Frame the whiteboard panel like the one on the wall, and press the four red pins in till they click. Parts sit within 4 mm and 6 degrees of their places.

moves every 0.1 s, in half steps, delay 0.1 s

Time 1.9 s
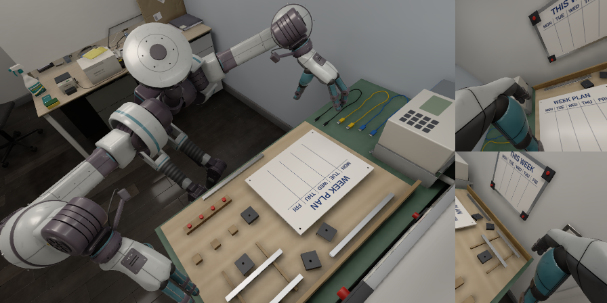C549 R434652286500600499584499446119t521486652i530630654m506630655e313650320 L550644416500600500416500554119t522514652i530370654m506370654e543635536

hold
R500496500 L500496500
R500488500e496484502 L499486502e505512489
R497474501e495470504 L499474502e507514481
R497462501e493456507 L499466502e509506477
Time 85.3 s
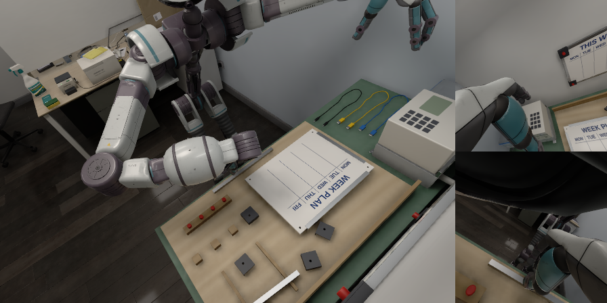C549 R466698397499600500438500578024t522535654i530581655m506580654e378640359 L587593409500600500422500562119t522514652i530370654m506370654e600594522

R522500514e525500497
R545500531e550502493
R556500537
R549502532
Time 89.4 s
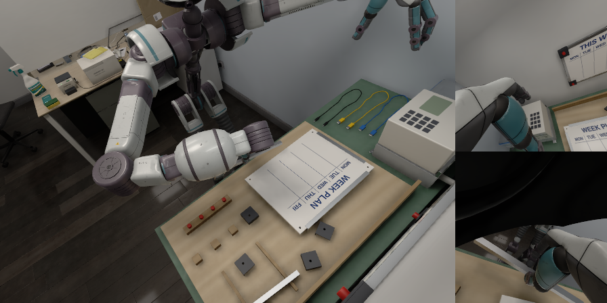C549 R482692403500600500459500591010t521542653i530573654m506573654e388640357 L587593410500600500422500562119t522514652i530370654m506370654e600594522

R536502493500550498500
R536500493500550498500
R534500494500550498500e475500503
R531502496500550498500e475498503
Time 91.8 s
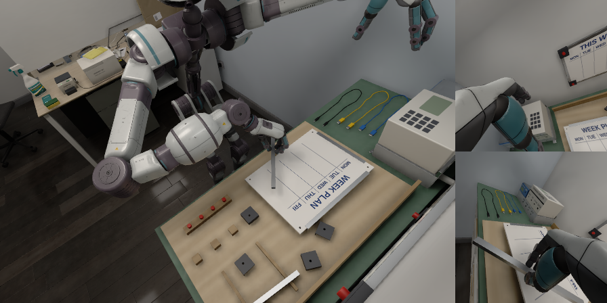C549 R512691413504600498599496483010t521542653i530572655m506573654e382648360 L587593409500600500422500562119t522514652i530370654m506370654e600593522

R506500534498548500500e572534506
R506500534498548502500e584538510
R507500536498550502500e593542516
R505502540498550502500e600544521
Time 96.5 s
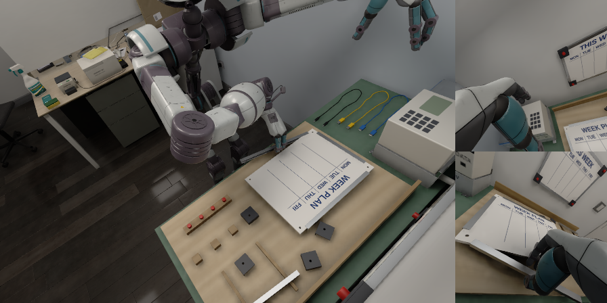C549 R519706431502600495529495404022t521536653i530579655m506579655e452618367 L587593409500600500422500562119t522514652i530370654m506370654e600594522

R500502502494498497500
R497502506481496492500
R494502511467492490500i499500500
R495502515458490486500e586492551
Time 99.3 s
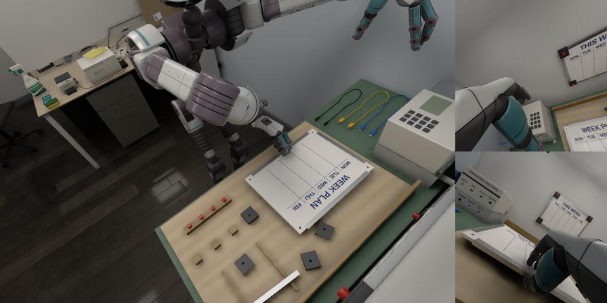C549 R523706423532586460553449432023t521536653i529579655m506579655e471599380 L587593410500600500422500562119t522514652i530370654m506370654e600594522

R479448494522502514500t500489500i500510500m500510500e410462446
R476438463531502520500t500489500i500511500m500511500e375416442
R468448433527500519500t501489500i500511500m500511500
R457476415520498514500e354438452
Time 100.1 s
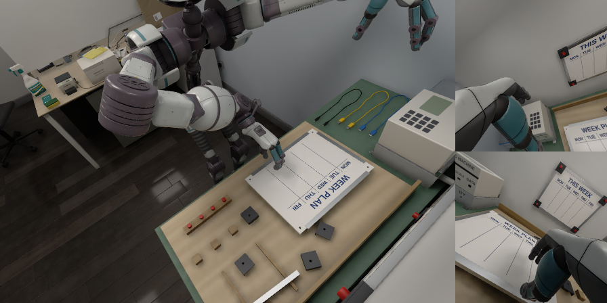C549 R509695400514597482560477423058t521519653i530597655m505597655e425581362 L587593409500600500422500563119t522514652i530370654m506370654e600594522

R447502402509500508500e370490489
R449500403509500508500e352522486
R447506402511500508500e343560489
R448504400511500506500e344574497
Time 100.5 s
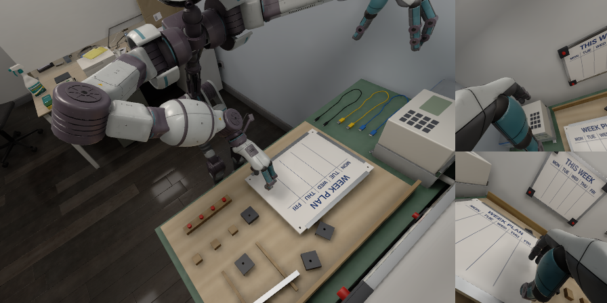C549 R498695379508599488561486422058t522519653i530597655m505597655e397580359 L587593410500600500422500562119t522514652i530370654m506370654e600594522

R447508402511500506500e356578505
R452498401507500505500e373572515
R454504418507502505500e408562515
R466498432504502503500e436542514
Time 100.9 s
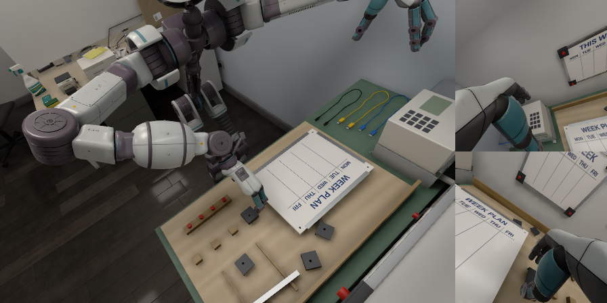C549 R487696358502600495561495421058t522519653i530597655m505597655e367595359 L587593409500600500422500562119t522514652i530370654m506370654e600594522

R478506463504500503500e464528507 Le498500500
R495498483e487510504
Re496504501
hold
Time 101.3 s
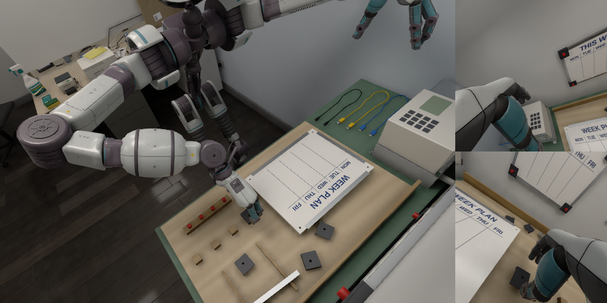C549 R484696351500600497561497421058t522519653i530597655m505597655e358600362 L587593409500600500422501562119t522514652i530370654m506370654e600593522

hold
hold
hold
R500520502500498500500
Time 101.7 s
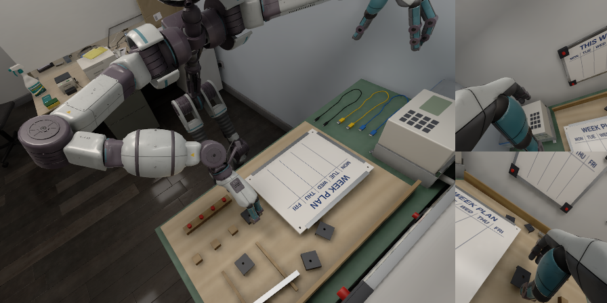C549 R484696351500600497561497421058t522519653i530597655m505597655e357601362 L587593409500600500422500562119t522514652i530370654m506370654e600593523

R501540504500496500500
R501554504e503544494
R502552502500498500500
R498546502
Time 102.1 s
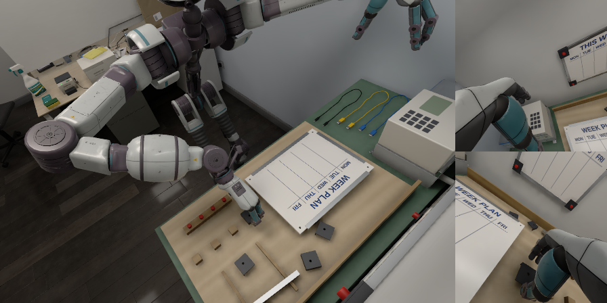C549 R484704352500600497563498422058t522519653i530597655m505597655e358606361 L587594410500600500422500562119t522514652i530370654m506370654e600593523

R500528500
R500516502
hold
hold
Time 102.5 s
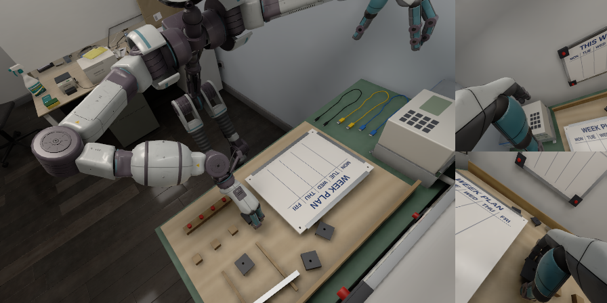C549 R484710352500600497563497422058t522519653i530597655m505597655e359611360 L587593409500600500422500562119t522514652i530370654m506370654e600593522

hold
Rt500504500i500498500m500498500
Rt500507500i500495500m500495500
Rm500495500
Rt500505500i500495500m500495500
Rt500499500i500495500m500495500
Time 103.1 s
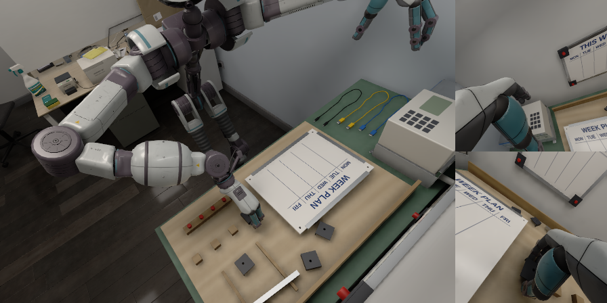C549 R484710352500600497563497422049t522524653i530593655m506593655e359611360 L587593409500600500422500562119t522514652i530370654m506370654e600593522

Rt500502500i500498500m500499500
Rt500508498i500496499m500499499
Rt501515498i500494499m500498499
Rt501515497i500493498m500496498
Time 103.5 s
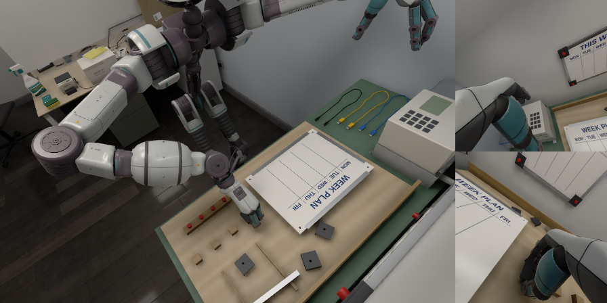C549 R484710352500600497563497422047t522524653i529591655m505591655e359611360 L587593409500600500422500562119t522514652i530370654m506370654e600593522

Rt501514498i500491499m500494499
Ri500490499
Rt500511498i500491499m501495499
Rt500506499i500490498m501494499
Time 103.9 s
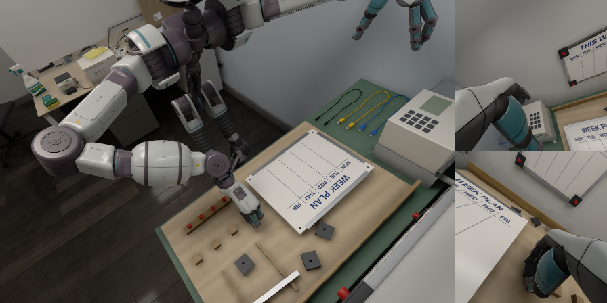C549 R484710352500600497563497422032t522535652i530588654m505588654e359611360 L587593409500600500422500562119t522514652i530370654m506370654e600593522

R500496502t500505499i500490498m500494499
R500480502t500505499m500494499
R502458502500498500500t500506499
R513432505500494500500i500491498e497466504
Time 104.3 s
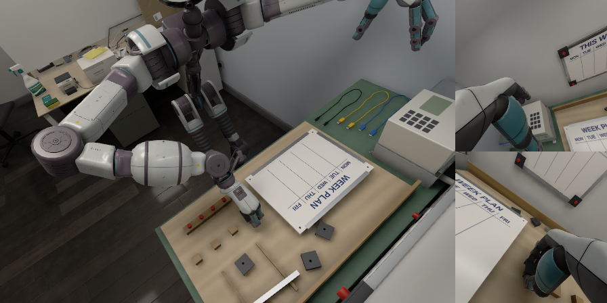C549 R484709352500600497563497422028t522537652i530585654m506586654e359610360 L587593409500600500422500562119t522514652i530370654m506370654e600593522

R531420510500488500500t500506499i500497500m500497500e510454500
R563444520502476502500i500498500m500497500e547458489
R577480525504472503500t500504499i500497500m500497500
R550500514502482502500t499492503i500504502m500501502
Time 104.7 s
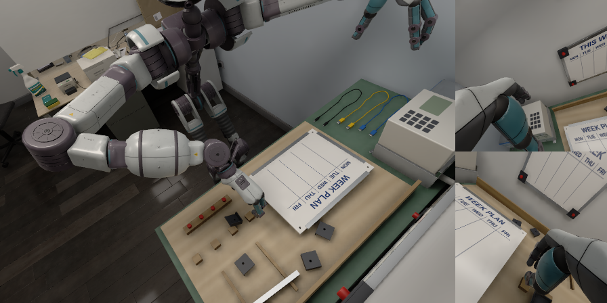C549 R490695355500600497570498428013t522545650i530576653m506580653e362603360 L586593410501600500422501563119t522514652i530370654m506370654e600593522

Rt499495503i500501502m500498501
R496498499i500500502m500497501
Rt500502501i500496500m500495500
Rt500504500i500494500m500496500
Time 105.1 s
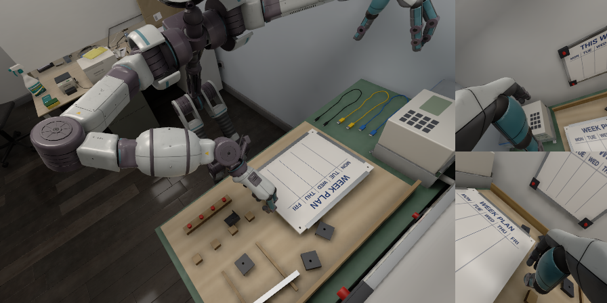C549 R497695356499600497575499434017t522540653i530577655m506578654e367602358 L587594409500600500422500562119t522514652i530370654m506370654e600594522

Rt500504500i500494500m500495500
Rt500504500i500495500m500495500
Rt500503500i500494500m500495500
Rt500504500i500494500m500495500
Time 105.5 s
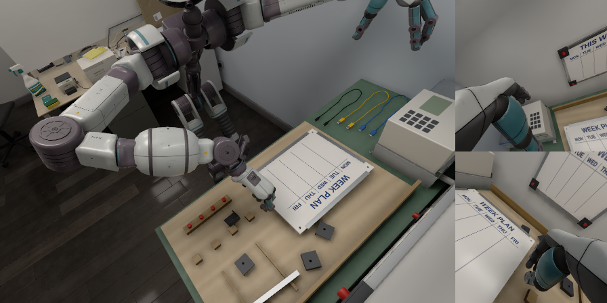C549 R497695357499600498575499434006t522544653i530570655m506572654e367602358 L587593409500600500422500562119t522514652i530370654m506370654e600593522

Rt499504500m500495500
Rt499502500i500499500
Rt499489503i500516503m500491492
Rt500472504i500538504m502483472
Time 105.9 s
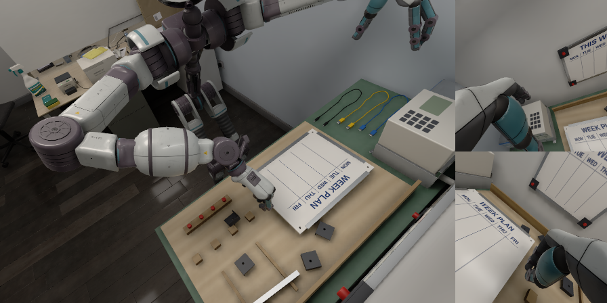C549 R496695357499600497575499434000t521548653i530566655m506566655e367602358 L587593409500600500422500562119t522514652i530370654m506370654e600593522

Rt501457502i496553499m502486452
Rt502458499i494541497m502497450
Rt501468496i493527494
Rt499477495i495513496
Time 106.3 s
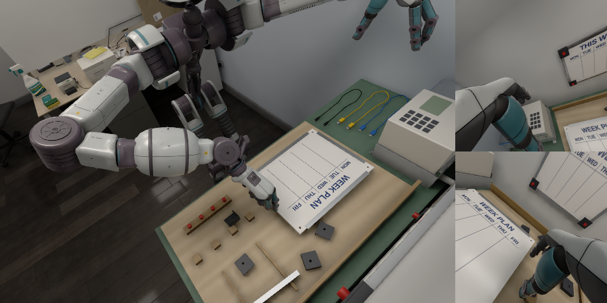C549 R496695357499600498575499434054t522509657i526616657m508550607e367602358 L587593409500600500422500562119t522514652i530370654m506370654e600593522

Rt499487497m500502496
Ri499506498
Rt500504501i499498501
R493500497502490498500t500509501i500494501
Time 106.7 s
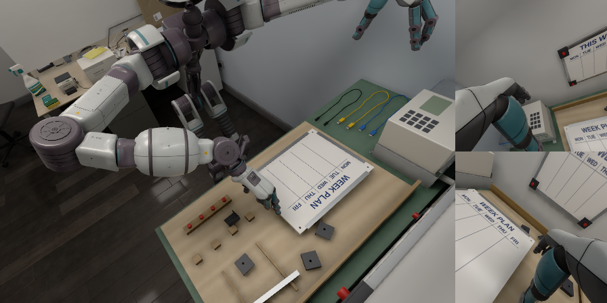C549 R496695357499600498575499434084t521486652i522626654m508555593e367602358 L587593409500600500422500562119t522514652i530370654m506370654e600593522

R483500495507476497500t500511501i500490501
R472502489511460494500t500511500i500490500
R466502487514450492500t500511500i500490500e450478519
R467500483514454492500t500511500i500490500e466466516
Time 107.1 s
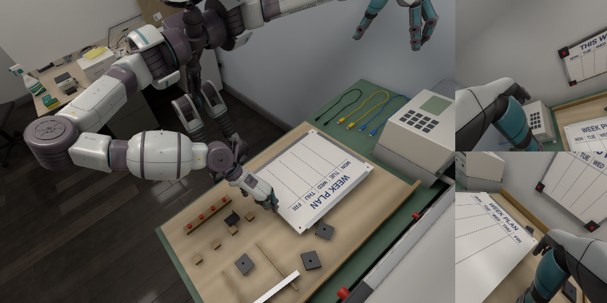C549 R493695356500600502585501447067t522498653i522617655m508555593e361601360 L587593409500600500422500562119t522514652i530370654m506370654e600593522

R475498483511460494500t500511500i500489500e473482511
R478500486511464496500t500511500i500489500e474518507
R476504487513464496500t500502500i500498500e468548506
R474502485513462498500t500498500i499500500e473564505
